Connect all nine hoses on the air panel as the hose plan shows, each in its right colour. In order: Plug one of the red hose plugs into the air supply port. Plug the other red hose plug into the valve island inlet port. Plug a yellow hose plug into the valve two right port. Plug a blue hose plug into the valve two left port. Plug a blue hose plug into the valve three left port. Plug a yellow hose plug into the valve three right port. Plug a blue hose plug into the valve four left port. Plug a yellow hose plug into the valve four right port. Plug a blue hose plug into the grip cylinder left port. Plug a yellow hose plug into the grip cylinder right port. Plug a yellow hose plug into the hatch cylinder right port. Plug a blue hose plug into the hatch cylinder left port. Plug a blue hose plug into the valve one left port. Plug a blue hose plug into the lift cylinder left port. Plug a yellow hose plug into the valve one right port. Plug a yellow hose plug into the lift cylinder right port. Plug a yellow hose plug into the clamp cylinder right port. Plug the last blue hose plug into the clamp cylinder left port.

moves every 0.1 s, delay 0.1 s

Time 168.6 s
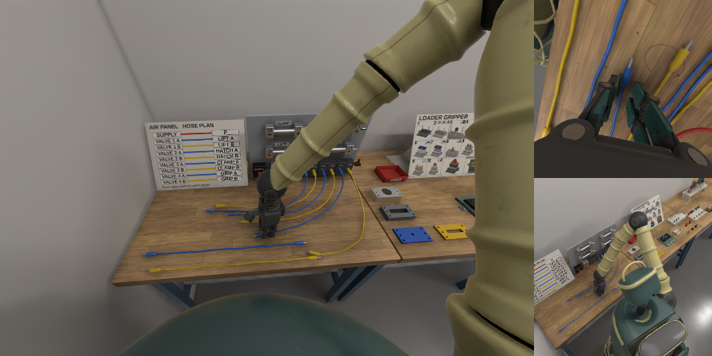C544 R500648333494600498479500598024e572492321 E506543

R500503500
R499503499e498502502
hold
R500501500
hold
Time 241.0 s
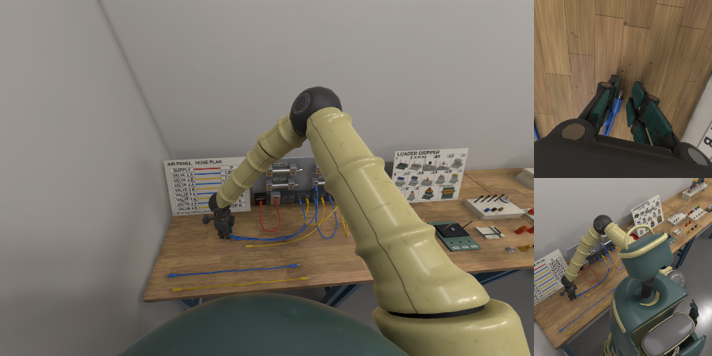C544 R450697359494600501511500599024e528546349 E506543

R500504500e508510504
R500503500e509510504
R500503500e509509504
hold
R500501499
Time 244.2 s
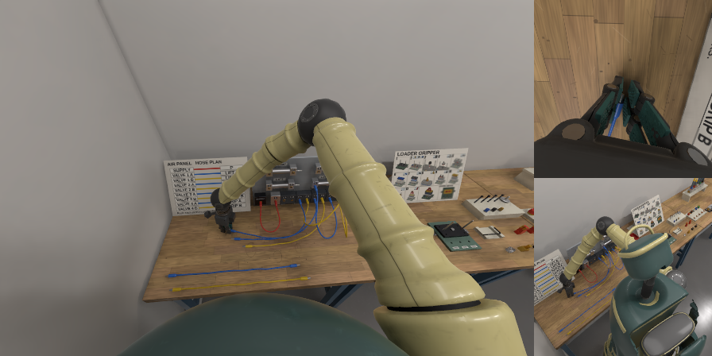C544 R450699367494600501521501598012e534554352 E506543

R499502506501501500514
R499501503500500500504
R500499500500500500505
hold
R500500500
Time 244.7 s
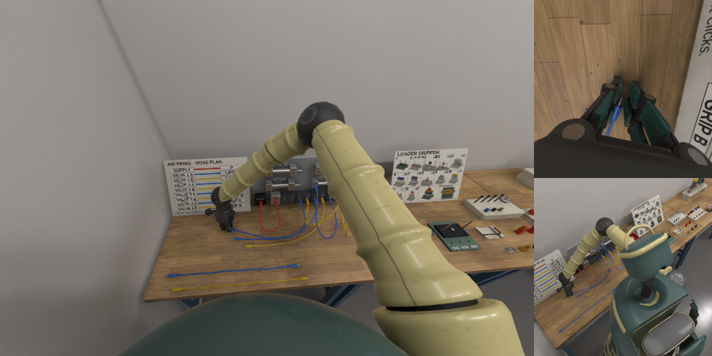C544 R449700370494600501524501597021e534555352 E506543

hold
hold
hold
hold
hold
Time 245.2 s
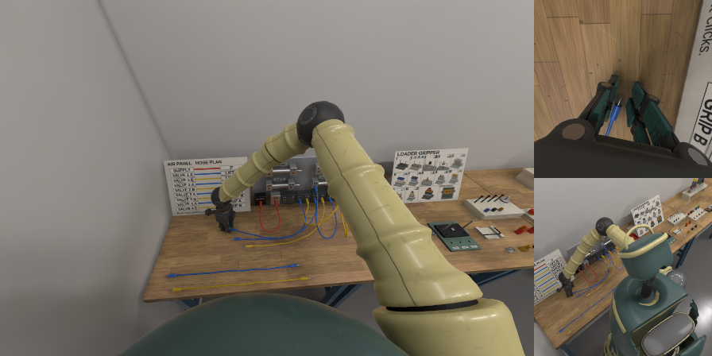C544 R449700370494600501524500597024e534555352 E506543

hold
R503499499500501500500
R507498498500502500500
R511498497500503500500
R513498496500504500500e508494500
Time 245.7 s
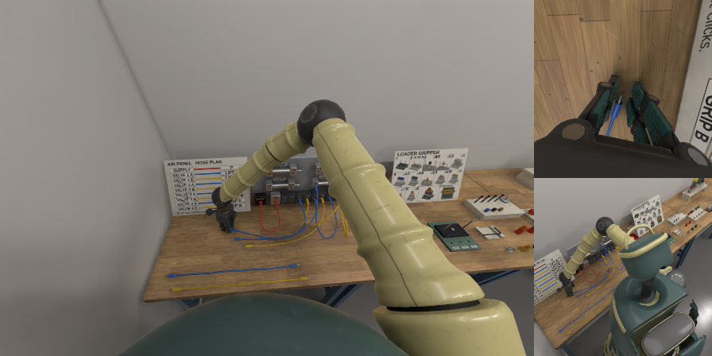C544 R451700369494600501526500597024e534554351 E506543

R515499497
R516499496
R515499496
R514500495
R510501497
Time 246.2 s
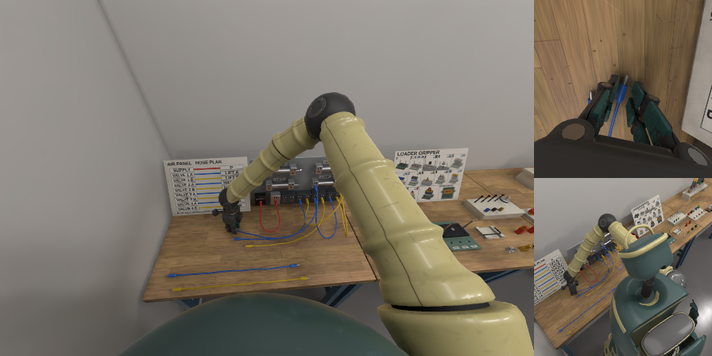C544 R459699367494600502529500596024e538550351 E506543

R507500498
hold
hold
R500500500
hold
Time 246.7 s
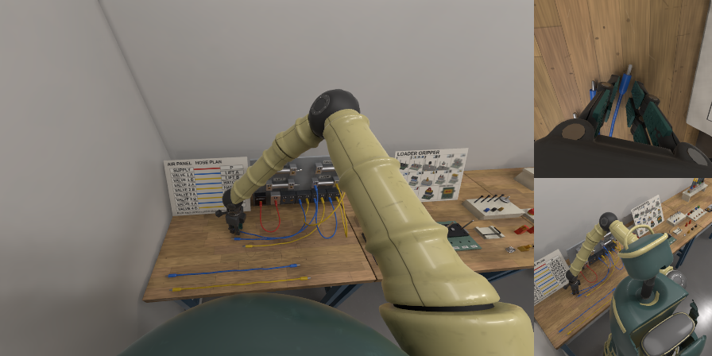C544 R462699366494600502529500596024e540548351 E506543

hold
R502500499
R504501498
R504501499
R504501499
R502501499
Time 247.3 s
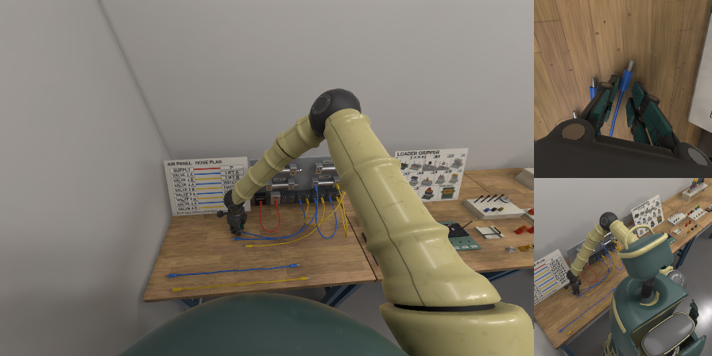C544 R464700366494600502529500596024e540548351 E506543

hold
hold
hold
R502500499500500500492e503502501
R503501498500500500476
hold
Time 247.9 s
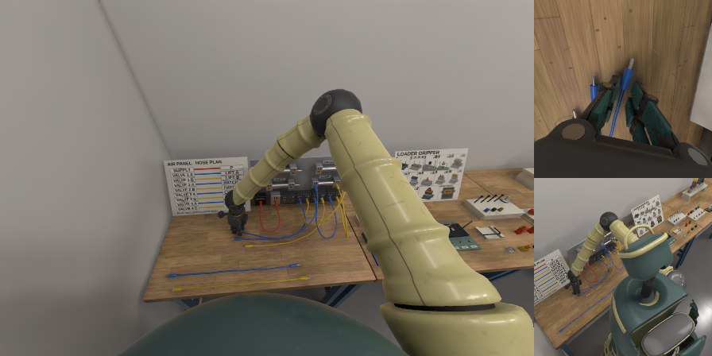C544 R464700365494600502529500596012e541548351 E506543

R501501499
hold
hold
hold
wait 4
R500491499
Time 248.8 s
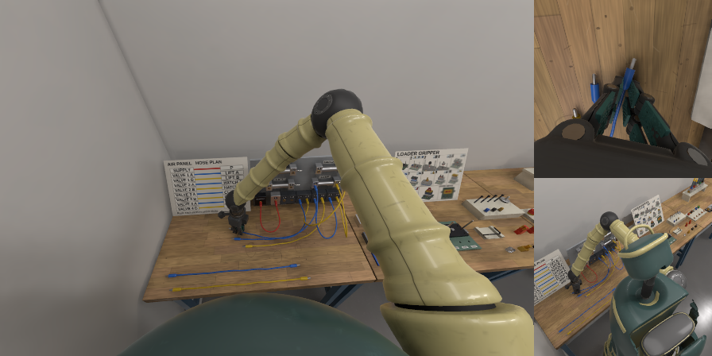C544 R465700365494600502529500596012e542548351 E506543

R500481499
R501471499500501500500e510480495
R503467496
R509464493500502501500
R515462489500503502500e522467490
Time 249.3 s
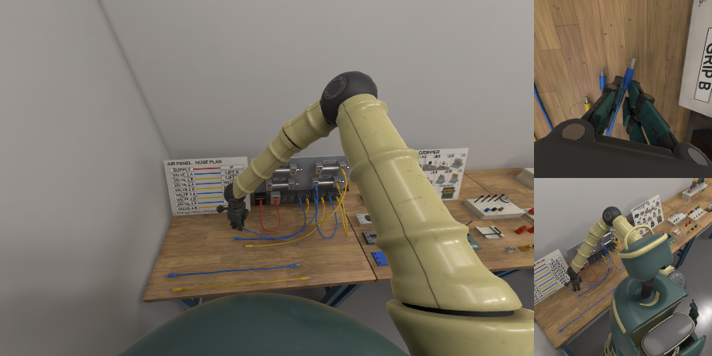C544 R466687364494600502530500595012e545539349 E506543

R520462486500503502500
R522464485500503501500e527466486
R523465485500505501500
R523465486499507500500
R524465486499508500500e526469481
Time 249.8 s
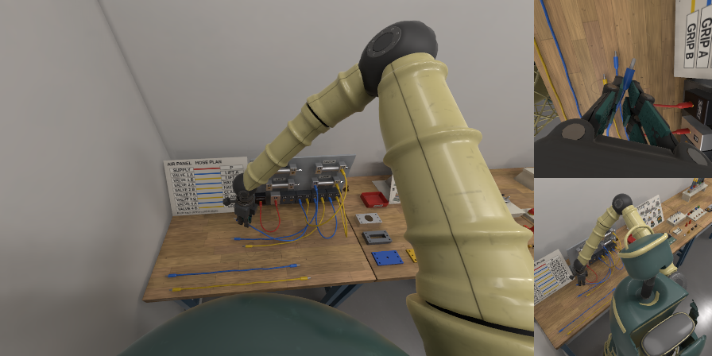C544 R476669357491599504536500593012e557519341 E506543

R526466486499509500500
R528468487500509499500e528471478
R529469488500508499500
R530471489499508499500
R532473492499509500500
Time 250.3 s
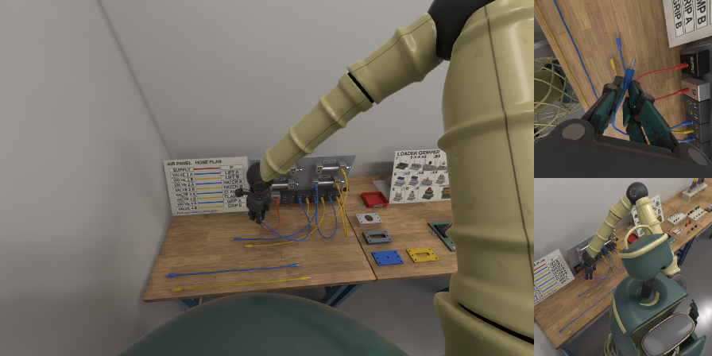C544 R492649349492599506552500586012e572502329 E506543

R533475495499511500500
R534476498499514499500e532482475
R537476501499515499500
R539477503500516499500
R541479505500516500500e534487473
